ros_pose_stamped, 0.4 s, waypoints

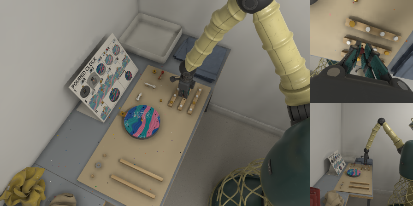R 556 -444 96, 0 0 -100, -33 -95 0, 12. Base. Camera 616 369 1336, 7 -51 -86, -99 -11 -1
pose: {position: {x: 0.5564, y: -0.4443, z: 0.0962}, orientation: {x: 0.986, y: -0.165, z: 0.000, w: 0.001}}
gripper: {position: 0.0125}
base: {forward: 0.0000, left: 0.0000, turn_left: 0.000}

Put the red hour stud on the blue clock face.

pose: {position: {x: 0.6962, y: -0.3929, z: 0.1068}, orientation: {x: 0.986, y: -0.165, z: -0.002, w: 0.002}}
gripper: {position: 0.0001}
base: {forward: -0.0001, left: 0.0000, turn_left: 0.000}
